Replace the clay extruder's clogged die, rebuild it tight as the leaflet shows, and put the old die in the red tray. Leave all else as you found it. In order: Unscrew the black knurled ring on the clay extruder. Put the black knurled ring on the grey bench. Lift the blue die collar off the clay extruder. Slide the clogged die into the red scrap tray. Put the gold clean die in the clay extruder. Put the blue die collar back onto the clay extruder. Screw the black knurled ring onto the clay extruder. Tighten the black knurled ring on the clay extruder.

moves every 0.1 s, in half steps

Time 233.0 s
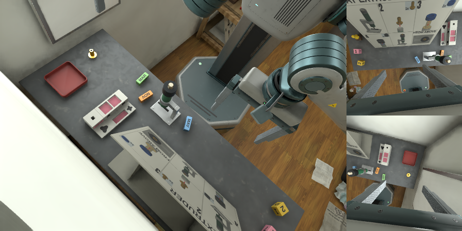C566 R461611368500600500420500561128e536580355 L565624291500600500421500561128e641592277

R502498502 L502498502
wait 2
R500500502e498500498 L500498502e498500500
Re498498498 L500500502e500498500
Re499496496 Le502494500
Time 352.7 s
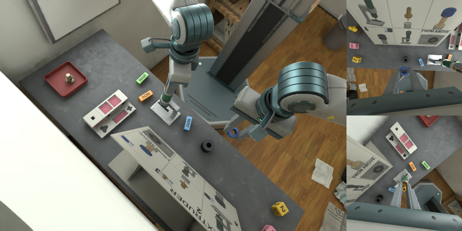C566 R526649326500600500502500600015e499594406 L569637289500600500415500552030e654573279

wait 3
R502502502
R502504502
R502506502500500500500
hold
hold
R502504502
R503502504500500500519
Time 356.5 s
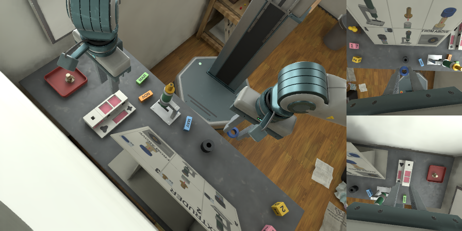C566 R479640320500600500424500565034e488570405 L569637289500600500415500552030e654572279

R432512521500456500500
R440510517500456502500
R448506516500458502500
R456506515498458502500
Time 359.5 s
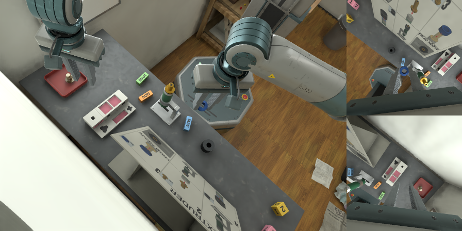C566 R464643324500600500403500523034e486568407 L546637309500600499401500489030e628578290

L449494550500462502500
L449496550500462502500
L449498548500462502500
L449498548500464500500
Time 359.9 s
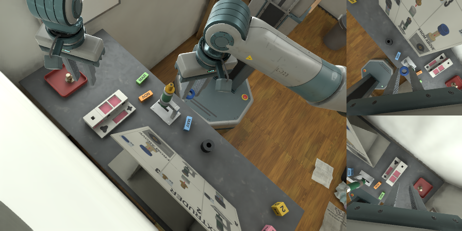C566 R464643324500600500403500523034e486568407 L538636316500600500405500470030e619579296

L452498546500464500500
L456498541500462500500
L463504536498462502500e459502535
L470512529498462502500
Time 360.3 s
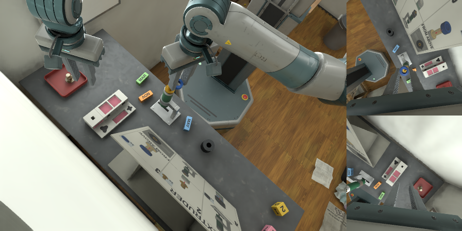C566 R463643324500600500403500523034e486568407 L528637324501600500415500447030e610580303

L483518519498466502500
L491520509500470502500
L499516504500478502500
L502512502500486500500
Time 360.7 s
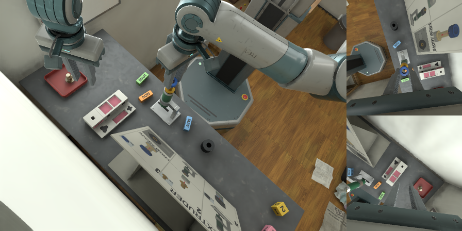C566 R464643324500600500403500523034e487568407 L525640326500600499425499434030e608583306

L502506500500492500500
hold
hold
L504498501
hold
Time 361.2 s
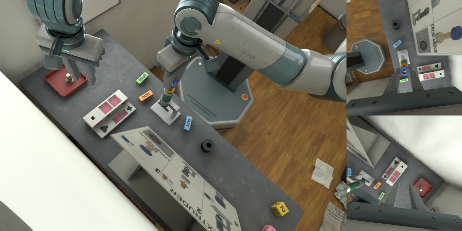C566 R464643324500600500403500523034e487568407 L525641326500600499428500430030e608583307

hold
L506498499
L506500499
L506502499
L504502499
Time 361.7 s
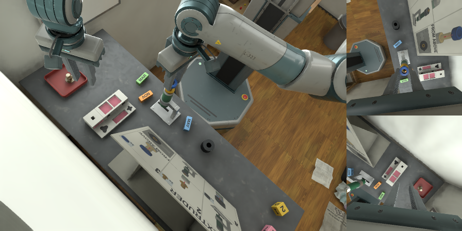C566 R464643324500600500403500523034e487568407 L526641326500600499428500430030e609584307

hold
hold
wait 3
L506498499
hold
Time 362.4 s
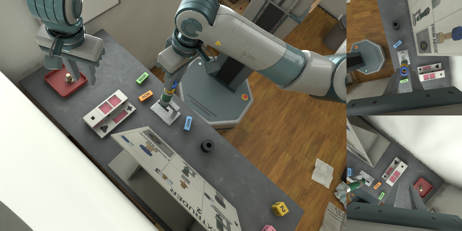C566 R464643324500600500403500523034e486568407 L526642326500600499428500430030e609584307

hold
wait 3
L504500499
L504502501
L504504501
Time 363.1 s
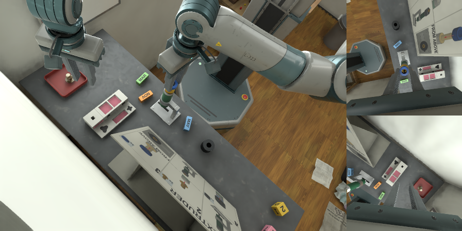C566 R464643324500600500403500523034e486568407 L526642326500600499428500430030e609584307

L502504502
L502506502
L502508502
L502510502
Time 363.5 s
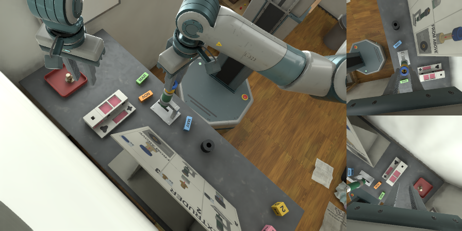C566 R464643324500600500403500523034e487568406 L526642326500600499428499430030e609584307

hold
hold
L502506502
L502500500
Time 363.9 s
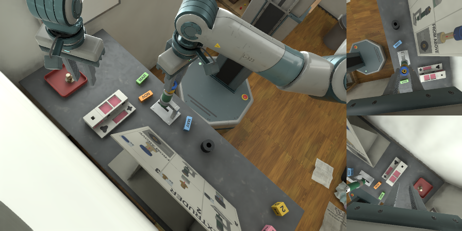C566 R463644324500600500403500523034e487569406 L526644326500600499428500430030e609585307

L502488500
L502486502
L504490501
hold
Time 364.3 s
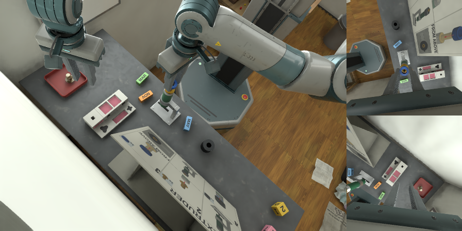C566 R464643324500600500403500523034e486568407 L526642326500600499428499430030e609584307

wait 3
L502498502
hold
L502500502
L502502500
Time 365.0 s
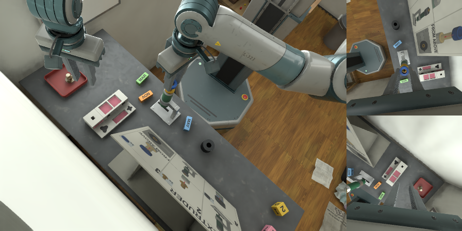C566 R464643324500600500403500523034e487568407 L526642326500600499428500430030e609584307

hold
hold
L504500501
hold
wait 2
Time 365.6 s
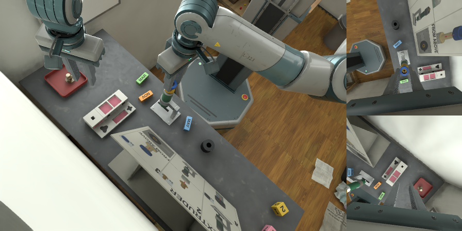C566 R464643324500600500403500523034e487568407 L526643326500600499428500430030e609584307

hold
L502500500
L504502499
L504504501
L504506501
L502504502
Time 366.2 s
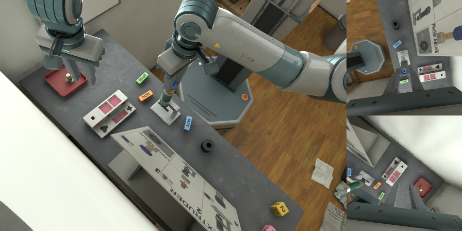C566 R464643324500600500403500523034e486568407 L526644326500600499428500430030e609585307

L502502500
hold
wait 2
L504500501
L504502501
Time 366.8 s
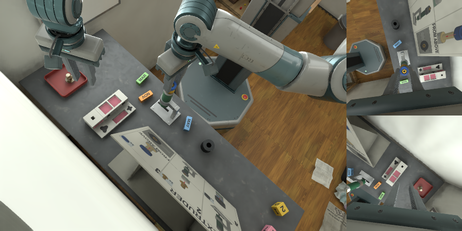C566 R464643324500600500403500523034e487568407 L526644326500600499428500430030e609585307

L504506501
L502510502
L502514502
L502514502
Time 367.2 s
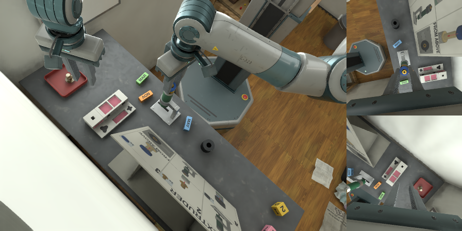C566 R464643324500600500403500523034e487568407 L526646326500600499428500430030e609586308

L502512500
L502512500
L502510502
L504508501
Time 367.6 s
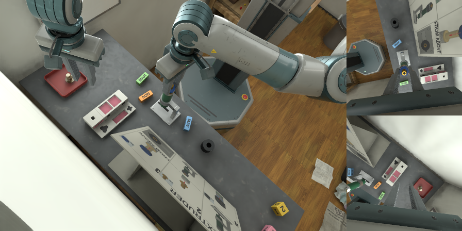C566 R464643324500600500403500523034e487568407 L526649326500600499428500430030e609587309

hold
hold
L502500502
L502500502500500500518
hold
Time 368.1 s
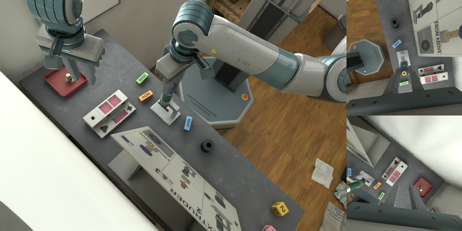C566 R464643324500600500403500523034e487568406 L526649326500600499428499430030e609587309

hold
L502498502
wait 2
L504494501
L504490501
